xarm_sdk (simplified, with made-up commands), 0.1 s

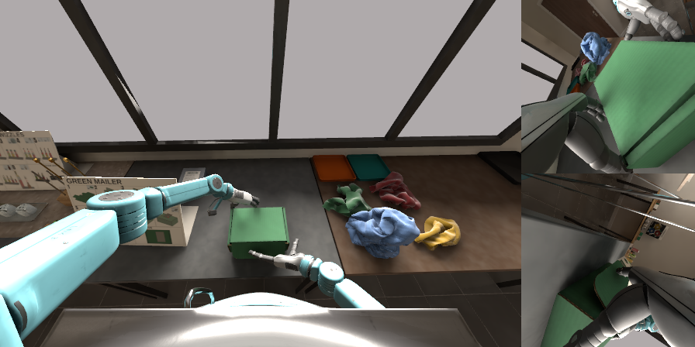R 341 -63 918, 91 23 -36, -28 96 -9, 96, tips 40 -31 113, 27 138 103, 4 153 102. L 494 73 918, 17 2 -98, -8 100 0, 83, tips 15 2 124, 21 -96 125, 4 -96 125. Base. Head 0 49. Camera 95 0 1599, 66 0 -75, 0 -100 0
right.set_servo_cartesian([340.8, -62.8, 918.1, -165.7, 68.4, -150.4])
right.set_gripper_position(850)
right.move_thumb(40.0, -31.0, 112.6)
right.move_index(26.5, 138.5, 103.0)
right.move_middle(4.5, 153.0, 102.1)
left.set_servo_cartesian([493.5, 72.6, 918.3, 179.9, 10.0, -175.5])
left.set_gripper_position(732)
left.move_thumb(15.4, 1.7, 124.1)
left.move_index(21.0, -96.1, 124.9)
left.move_middle(4.3, -95.7, 125.5)
base.move(0.0, 0.0, 0.0)
head.move(0.0, 48.7)

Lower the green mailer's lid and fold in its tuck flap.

right.set_servo_cartesian([345.0, -62.5, 921.9, -164.5, 69.6, -150.1])
right.move_thumb(39.3, -32.1, 112.3)
right.move_index(24.9, 134.7, 106.6)
left.set_servo_cartesian([491.6, 71.5, 917.6, 180.0, 10.0, -175.7])
left.set_gripper_position(725)
left.move_thumb(17.4, 0.8, 124.4)
left.move_index(22.8, -96.1, 125.9)
left.move_middle(4.3, -96.0, 125.6)
